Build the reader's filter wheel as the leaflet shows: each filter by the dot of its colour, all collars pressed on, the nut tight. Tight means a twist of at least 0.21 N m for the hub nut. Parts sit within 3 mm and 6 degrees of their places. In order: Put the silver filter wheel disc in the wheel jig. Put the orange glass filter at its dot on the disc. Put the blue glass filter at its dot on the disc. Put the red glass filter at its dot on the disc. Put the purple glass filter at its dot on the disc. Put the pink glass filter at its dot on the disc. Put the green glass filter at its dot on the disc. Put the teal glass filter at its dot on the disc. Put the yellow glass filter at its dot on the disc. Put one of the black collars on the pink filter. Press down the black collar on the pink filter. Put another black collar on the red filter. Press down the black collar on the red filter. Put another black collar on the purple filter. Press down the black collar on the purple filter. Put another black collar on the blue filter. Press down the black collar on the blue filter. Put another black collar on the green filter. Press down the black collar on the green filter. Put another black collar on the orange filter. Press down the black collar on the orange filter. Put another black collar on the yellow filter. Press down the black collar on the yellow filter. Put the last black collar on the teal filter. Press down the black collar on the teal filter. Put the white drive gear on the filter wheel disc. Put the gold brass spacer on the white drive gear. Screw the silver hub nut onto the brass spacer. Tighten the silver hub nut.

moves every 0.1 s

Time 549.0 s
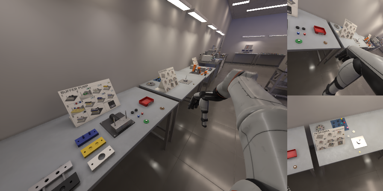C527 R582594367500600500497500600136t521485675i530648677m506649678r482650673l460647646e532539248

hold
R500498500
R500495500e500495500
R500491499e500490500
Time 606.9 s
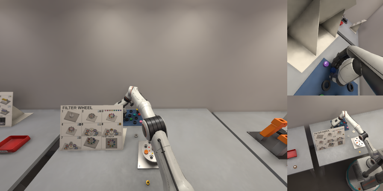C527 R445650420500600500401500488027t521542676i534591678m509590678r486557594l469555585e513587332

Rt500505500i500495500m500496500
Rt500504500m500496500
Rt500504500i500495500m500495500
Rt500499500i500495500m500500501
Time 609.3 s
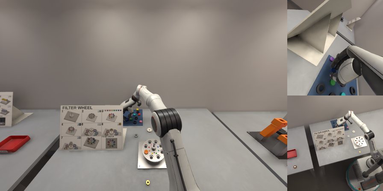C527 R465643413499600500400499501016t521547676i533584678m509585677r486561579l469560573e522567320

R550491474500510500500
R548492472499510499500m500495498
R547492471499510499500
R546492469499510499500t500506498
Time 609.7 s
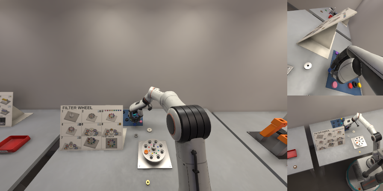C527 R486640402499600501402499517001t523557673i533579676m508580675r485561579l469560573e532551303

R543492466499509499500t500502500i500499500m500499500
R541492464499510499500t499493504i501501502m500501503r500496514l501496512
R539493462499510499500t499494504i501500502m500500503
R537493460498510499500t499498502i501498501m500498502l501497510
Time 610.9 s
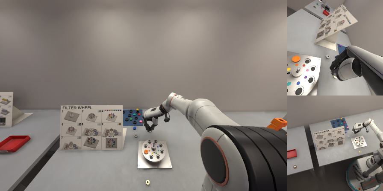C527 R511635377500600500408500540000t521560676i534573678m509573677r486557590l470556581e539539270

Rt500477505i501529506m498483475
Rt497445504i496553504m498481450r500500502l500500501
Rt495433499i491556499m499492440r500500503l500500502
Rt501450496i489545494m501504459l500500503
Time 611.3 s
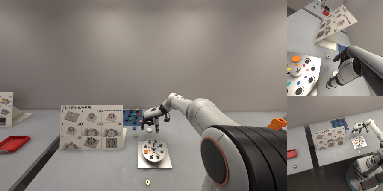C527 R511635377500600500408500540070t518502679i528630682m507556619r486557592l470556583e539539270

Rt502472494i492526493m502506482r500500502
Ri495512496m502502495
Rm501502495
hold
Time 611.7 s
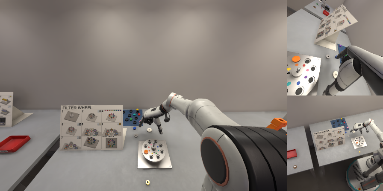C527 R511635377500600500408500540099t521484675i522648676m509561607r486557593l470556584e539539270

R499500500t500511502i499488502
R497500501499502501500t501517502i500482502
R495499504498504501500t500517501i500484501
R492499506496505502500t500511500i500489500
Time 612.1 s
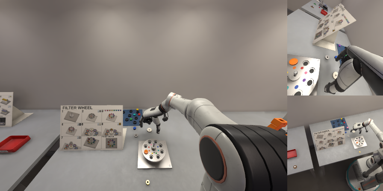C527 R509635378499600498410500544073t521502677i522630678m509562605r486557593l470556584e539539271

R490500508495506503500t500510500i500489500
R488500509495508503500t500513500i500488500
R487500509495509503500t500512500i500489500
R487501509495508504500t500510500i500489493
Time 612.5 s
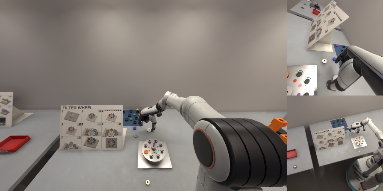C527 R504635382493599489416500554052t521515677i521616678m509562605r486557593l470556584e539540276

R487503510495509505500t500508496i500488486
R487505510495509505500t500509489i502488480
R487508509495509505500t501510483i502489485
R487510509495509505500i502490492
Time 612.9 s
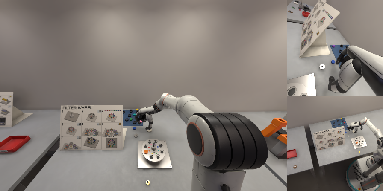C527 R497638386484597481424500565031t522528663i523599657m509562605r486557593l470556584e538542282

R487511509496509505500t501504491i501497498
R488512509496509505500t501505494i501496500
R488513509496509505500t501509495i500498500
R487513509496509505500t499501502
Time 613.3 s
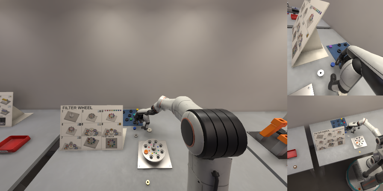C527 R490644390475594476433501575021t523535655i524595656m509562605r486557593l470556584e538544288

R488513508496509506500t500504500i501493498m500500497r500501497l500500498
R488512508497509506500t501500499i500499500m500500501r500500501l500500501
R489511508497508506500m500500501r500500501l500500501
R490509506498507505500t501502498i499503501
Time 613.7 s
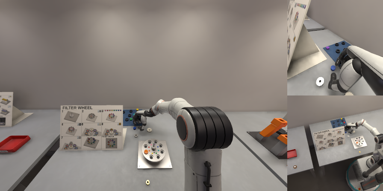C527 R484649394464589474443501582020t524536655i524593656m509561605r486557594l470556585e537546294

R492507505499506504500t500503499
R495504503499505503500t500503500
R498502501
hold
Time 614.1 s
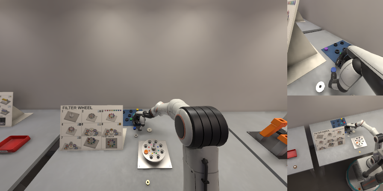C527 R482651396459588474448500585017t524539655i524594656m509562605r486557594l469556585e536547296

hold
R500498499
hold
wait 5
R497499499
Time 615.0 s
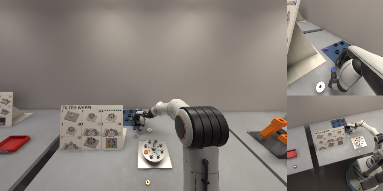C527 R482651396459588475448500585017t524539655i524594656m509562605r486557594l469556585e536547295

R494500498
R495500498
R498500499
R500501500
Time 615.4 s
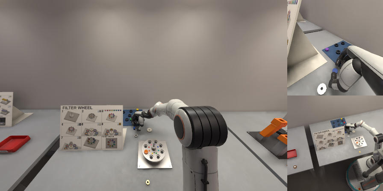C527 R480652395459588475448500585017t524539655i524594656m509562605r486557594l469556585e536547295

R501503499
R501505499
R501506499
R501506499
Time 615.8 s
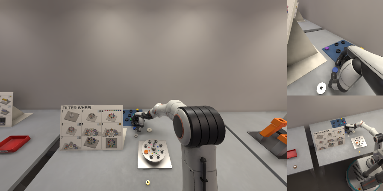C527 R480654395459588475448500585017t524539655i524594656m509562605r486557594l469556585e536547297

R500505499
R500504499
R500503498
hold
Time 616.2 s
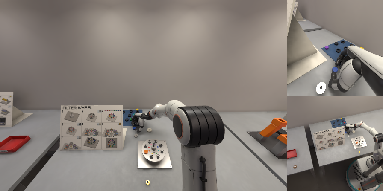C527 R480655396460588476448499585017t524539655i524594656m509562605r486557594l470556585e535548297

hold
Rl501500500
Rt500502500i500497500
Rt500504500i500495500
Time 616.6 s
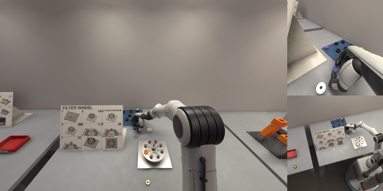C527 R480655396460588476448499585016t524540655i524593657m509562605r486557594l470555585e535548297

Rt500504500
Rt500504500i501495500
Ri501495500
Rt500502500i501495500
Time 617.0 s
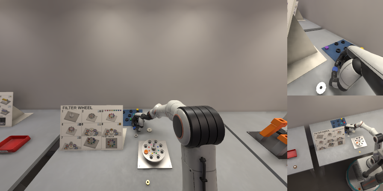C527 R480655396460588476448499585008t524544655i525587657m509561605r486557594l471555585e535548297

Rt500503500i500495500
Rt500500499i500498499
Rt500502498i500497498m500500497r500500497l500500498
Rm500500496r500500496l500500496
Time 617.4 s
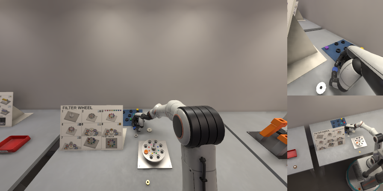C527 R480655396460588476448499585008t524544654i525585656m509562604r486557592l470555583e535548297

Rt501505499i501496499m500500495r500500496
R501500498m500500496r500501496l500501497
R501497498m500500496l500501498
R500494499i500496498m500501497r500501497l500501498
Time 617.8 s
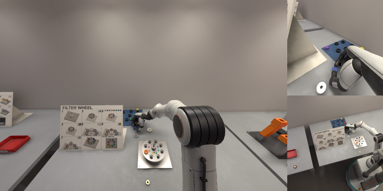C527 R480655395460588475448500585007t525545655i526585657m509562598r486558588l470557579e535547297

R500491499m500501497r500501497l500501498
R500489499t500503498m500501497r500501497l500501497
R501489499m500500497r499501497l500501497
R501493499m500500497r499501497
